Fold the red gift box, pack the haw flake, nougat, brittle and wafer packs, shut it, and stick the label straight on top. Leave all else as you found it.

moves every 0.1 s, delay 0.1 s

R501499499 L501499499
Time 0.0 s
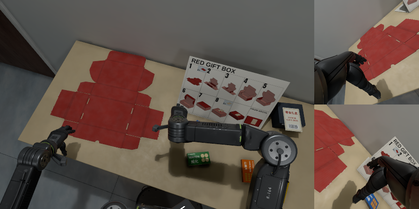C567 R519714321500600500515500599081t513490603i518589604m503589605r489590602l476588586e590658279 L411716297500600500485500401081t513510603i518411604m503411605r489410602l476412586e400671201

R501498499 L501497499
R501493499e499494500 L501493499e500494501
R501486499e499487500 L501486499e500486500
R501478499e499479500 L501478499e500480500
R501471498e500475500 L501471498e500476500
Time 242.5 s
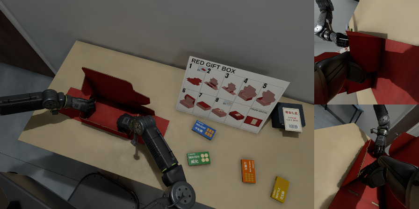C567 R466745322489599506413487547003t513531604i518546605m503547605r489548603l477549591e522701242 L417751354531579553414500551000t511466603i517456605m504457605r490458602l476459592e319693317

R552499495508514511500i500501500
R552500496508514511500 L499509498
R551501501509514511500
R550501509509513511500
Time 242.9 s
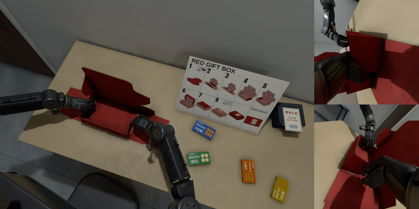C567 R483744322478596517424472559003t513531604i518547605m503547605r489548603l477549591e525704230 L417751354531578553414500551000t511466603i517456605m504457605r490458602l476459592e319693317

R549502516510512510500
R544502525509510509500e492510508
R539503533507508507500e489508522
R530503541505506504500e484504539
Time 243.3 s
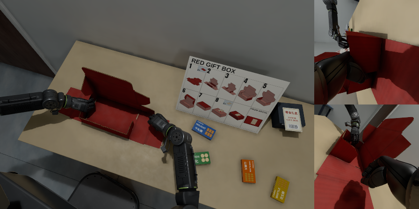C567 R499745328469590531437457564003t513531604i518547605m503547605r489548603l477549591e523708230 L417751354531579553414500551000t511466603i517456605m504457605r490458602l476459592e319693317

R520503546e479500550
R505502547e475495553
R490502544e475494550
R477501535
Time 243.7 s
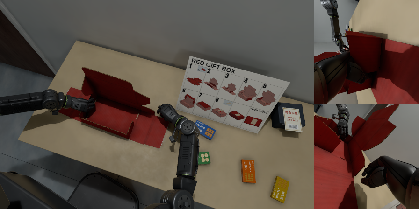C567 R506746343468588535441452565003t513531604i518547605m503547605r489548603l477549591e516707247 L417751354531579553414500551000t511466603i517456605m504457605r490458602l476459592e319692317

R470501524500500499500
R471500515
R476500509
R485500505
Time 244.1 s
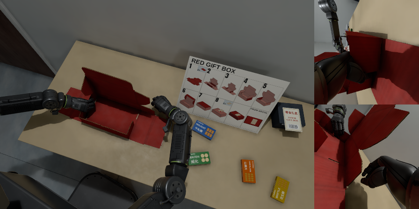C567 R497746351468588535441453565003t513531604i518547605m503547605r489548603l477549591e511708252 L417751354531579553414500551000t511466603i517456605m504457605r490458602l476459592e319692317

R492500502
hold
hold
hold
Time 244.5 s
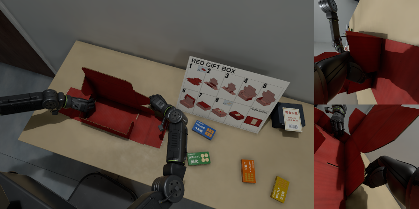C567 R494746352468588535440453565003t513531604i518547605m503547605r489548603l477549591e511708252 L417751354531579553414500551000t511466603i517456605m504457605r490458602l476459592e319693317

hold
hold
hold
R499500499
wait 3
R500499495
R501500489
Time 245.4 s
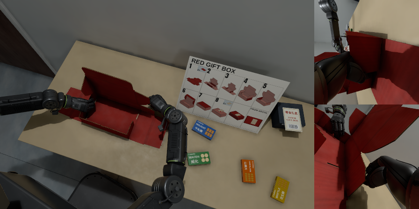C567 R494746352468588535440453565003t513531604i518547605m503547605r489548603l477549591e512708252 L417751354531579553414500551000t511466603i517456605m504457605r490458602l476459592e319693317

R500500481
R497500476
R494500473
R492500471499500500500e517501471
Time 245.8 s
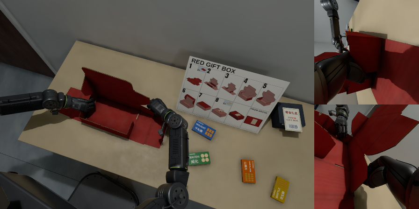C567 R494746345469588535440453565003t512531604i518547605m503547605r489548603l477549591e516710243 L417751354531579553414500551000t511466603i517456605m504457605r490458602l476459592e319692317

R490499472
R489498473498500499500
R487498477498501499500
R485498482497502499500i499499500
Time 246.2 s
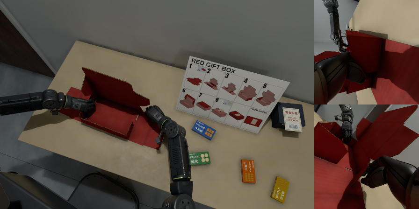C567 R490746335470589534440455566003t513531604i518548605m503547605r489548603l477549591e521709234 L417751354531579553414500551000t511466603i517456605m504457605r490458602l476459592e319693317

R486498488498502499500
R488498493498502499500
R492498497499501499500
hold
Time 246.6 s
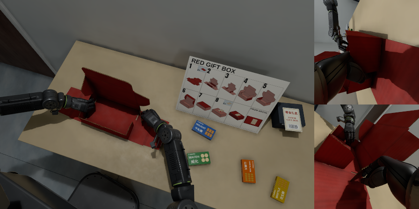C567 R486745332472590533442457569003t513531604i517546605m503547605r489548603l477549591e523707231 L417751354531579553414500551000t511466603i517456605m504457605r490458602l476459592e319693317

Ri501501501
hold
hold
hold
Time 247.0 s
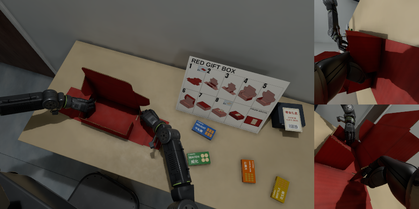C567 R486745332472590532442457569003t513531604i518547606m503547605r489548603l477549591e523707231 L417751354531579553414500551000t511466603i517456605m504457605r490458602l476459592e319693317

R495500500498503498500
R489499501497506497500
R482498501495510496500
R476497501495514496500i500501500e507479509
R472498501494516497500e503483511
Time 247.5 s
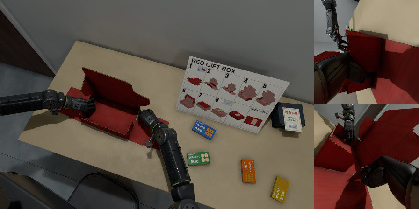C567 R483745332478593530446462575003t513531604i518546606m503547605r489548603l477549591e525703233 L417751354531579553414500551000t511466603i517456605m504457605r490458602l476459592e319693317

R470498502495517497500e497497512
R470499505495517498500i500503500e489512513
R472499509496518498500e483522515 L500508499
R476499512497519498500e480525516
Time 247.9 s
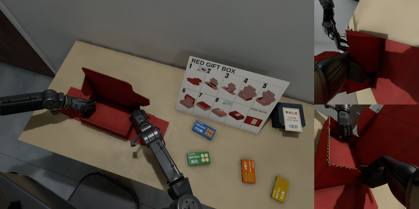C567 R473745333487595528461469587003t513531604i518547605m503546605r489548603l477549591e523704237 L417751354531579553414500551000t511466603i517456605m504457605r490458602l476459592e319693317

R479500514497519498500i500499500m501502501
R483501514498518499500i500499500
R486501514498516499500
R490501512498512500500
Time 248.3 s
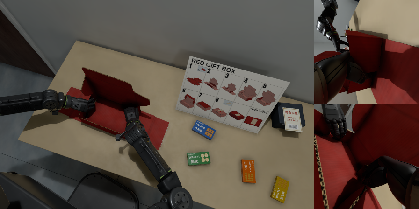C567 R467745337494596527480472594003t513531604i517547605m504547605r489548603l477549591e516711243 L417751354531579553414500551000t511466603i517456605m504457605r490458602l477459592e319693317

R492501510498509499500
L500509499
hold
R500500501500501500500m499500500r500500499
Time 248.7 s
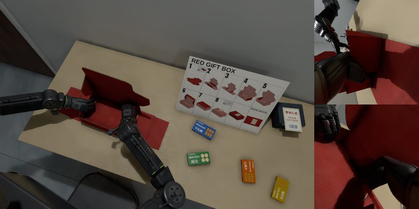C567 R464745340497597526489474596003t513531604i517547605m504548606r489547603l477549591e512713246 L417751354531579553414500551000t511466603i517456605m504457605r490458602l477459592e319693317

hold
hold
hold
hold
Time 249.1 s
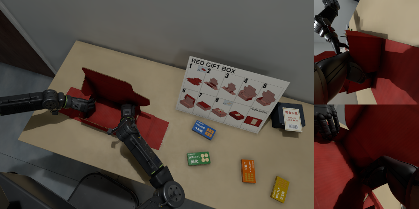C567 R464745340497597526489474596003t513531604i517547605m503548606r489547602l477549591e512713246 L417751354531579553414500551000t511466603i517456605m504457605r490458602l477459592e319693317

Rr500502501
R500501500
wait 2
R504497494499497500500
R509492487498493500500
R517483480497488499500
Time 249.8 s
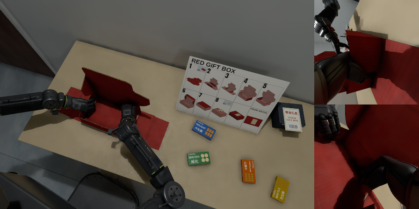C567 R465744339496597525487475596003t513531604i517547605m503547606r489548602l477549591e514712244 L417751354531579553414500551000t511466603i517456605m504457605r490458602l477459592e320693317

R523477477495484499500r500499500
R527473478494482498500
R531474480492482498500
R536481481491482497500
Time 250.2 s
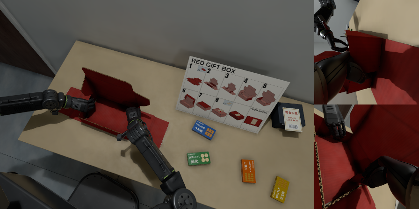C567 R474736331495598518468481593003t513531604i517547605m503547606r489548602l477549591e523702239 L417751354531579553414500551000t511466603i517456605m504457605r490458602l477459592e319693317

R542490481491482497500
R546497481491482496500
R547502481491483496500
R547509482491484496500
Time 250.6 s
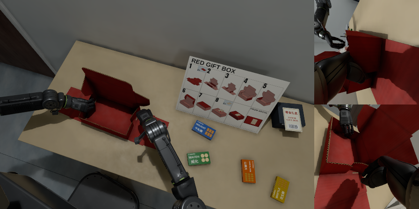C567 R489734324497600507449492586003t513531604i517547605m503547606r489547602l477549591e528694233 L417751354531579553414500551000t511466603i517456605m504457605r490458602l477459592e319693317

R545515485492486496500
R540519488493489496500e502497496
R534520491494492496500
R527517493496494496500
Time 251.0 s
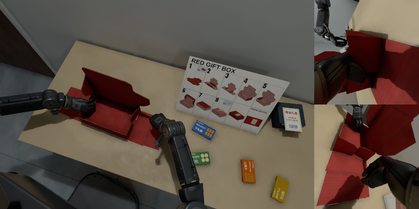C567 R503740319501600499437501578003t513531604i517547605m503547606r489547602l477549591e529693231 L417751354531579553414500551000t511466603i517456605m504457605r490458602l477459592e319693317

R520513495497496497500
R512507497
R505503499
R501501500
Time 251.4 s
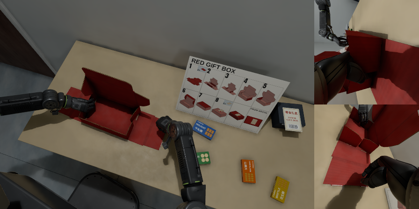C567 R508743318503600496434505575003t513531604i517547605m503547606r489547602l477549591e529693231 L417751354531579553414500551000t511466603i517456605m504457605r490458602l477459592e319693317

hold
hold
hold
hold
R499499500
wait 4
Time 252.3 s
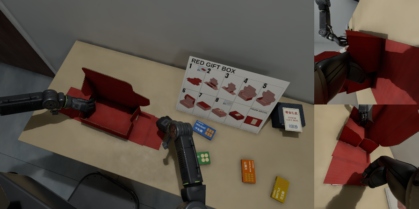C567 R508743318503600496434505575003t513531604i517547605m503547606r489547602l477549591e529693231 L417751354531579553414500551000t511466603i517456605m504457605r490458602l477459592e319693317

Rt500496501i500506502m500497498r500500499
Rt499483502i499520503m501490487r501493494l501496499
Rt500469501i497533501m502486471r502484477l505486489
Rt500464498i496535497m502492463r502485463l507482473
Rt501472497m501500471r501495464l504488464
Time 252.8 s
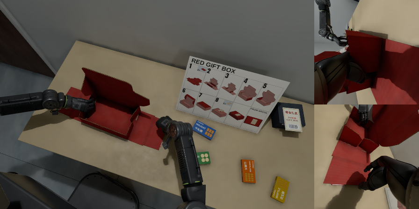C567 R508743318503600496434505575038t512505606i515578607m505533578r491532580l482535580e529693231 L417751354531579553414500551000t511466603i517456605m504457605r490458602l477459592e319693317

Ri498511497m500503485r500503479l501498473
Rr500502493l500501486
Rr500500498
R499501501t500502501i500498501r500500497l500500497
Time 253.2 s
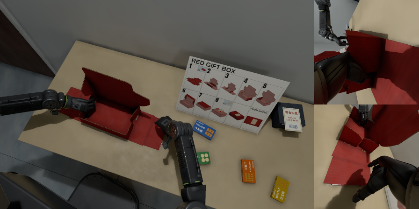C567 R508743318503600496434505575060t513489603i513589604m505536563r492533558l483532553e529693231 L417751354531579553414500551000t511466603i517456605m504457605r490458602l477459592e319693317

R500504500t500508501i500492501
R501508500t500511498i500489496
R501511500t500512494i500488491r500500499
R501512500i499492489
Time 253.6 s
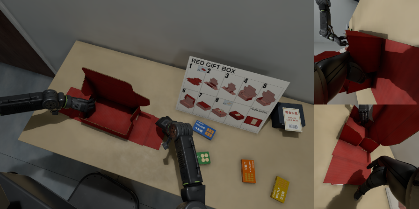C567 R509745318503600496434505575044t512499602i513575603m505536563r492534556l482533550e529694231 L417751354531579553414500551000t511466603i517456605m504457605r490458602l477459592e319693317

R501513500i500492489
R501512499i500490494
R501512500t498495490i500497496
R500512500t499500488i500498499
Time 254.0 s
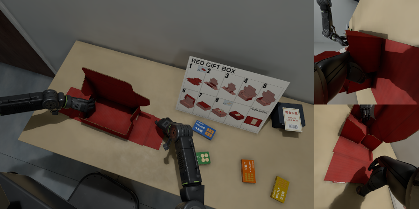C567 R509749318503600496434505575032t513506600i513565592m505536563r492534556l482532550e528696231 L417751354531579553414500551000t511466603i517456605m504457605r490458602l477459592e319693317

R500509500t500507491i500498500
Rt500503499i500497499
Rt500508501i501490498m500500498r500500498l500500498
Rt500501498i500499500m500500499r500501500l500501500
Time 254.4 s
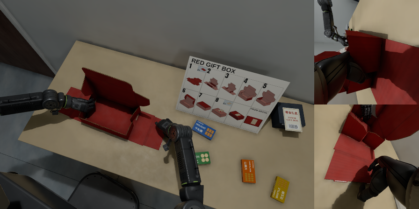C567 R509752318503600496434505575026t513511594i514562591m505536562r492534555l482533550e528697231 L417751354531579553414500551000t511466603i517456605m504457605r490458602l477459592e319693317

Rt500500497m500500501r500500501
Rt500498497m500500501r500500501l500500501
Ri504494503
Ri504490496
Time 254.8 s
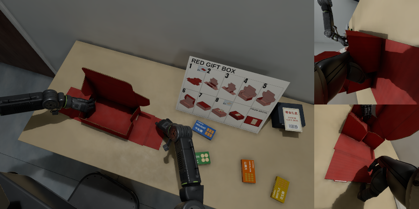C567 R509752318503600496434505575025t513511591i514562592m505536562r492534556l482533550e528697231 L417751354531579553414500551000t511466603i517456605m504457605r490458602l477459592e319693317

Ri504490496
Ri502490495
Ri501491494
Ri500491494
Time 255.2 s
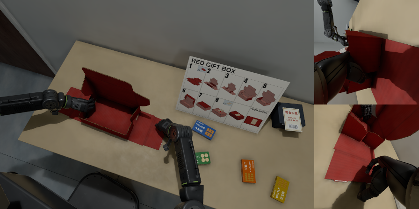C567 R509752318503600496434505575018t513511591i519548587m505536562r492534556l482533550e528697231 L417751354531579553414500551000t511466603i517456605m504457605r490458602l477459592e319693317

Ri499492493
Ri499493493
Ri499493493
Ri499494493
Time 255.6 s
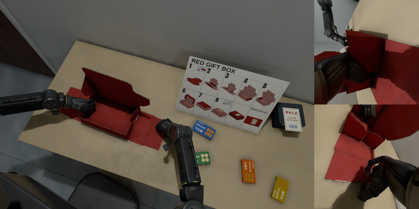C567 R509752318503600496434505575014t513511591i518539578m505536562r492534556l482533550e528697231 L417751354531579553414500551000t511466603i517456605m504457605r490458602l477459592e319693317

Ri500494494
Ri500495495
Ri500495495
Ri499495495
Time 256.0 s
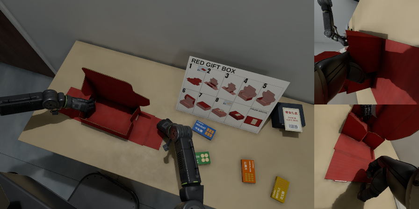C567 R509752318503600496434505575010t513511591i517532571m505536562r492534556l482533550e528697231 L417751354531579553414500551000t511466603i517456605m504457605r490458602l477459592e319693317

Ri499495495
R500502500
R499504501
R499506501
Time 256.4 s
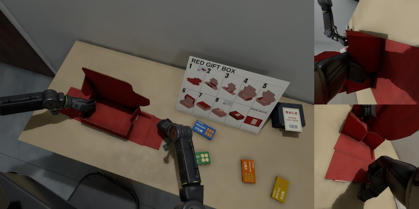C567 R509752318503600496434505575008t513511591i516527566m505536562r492534556l482533550e528697231 L417751354531579553414500551000t511466603i517456605m504457605r490458602l477459592e319693317

R499508502
R499509502
R498510502
R498509502
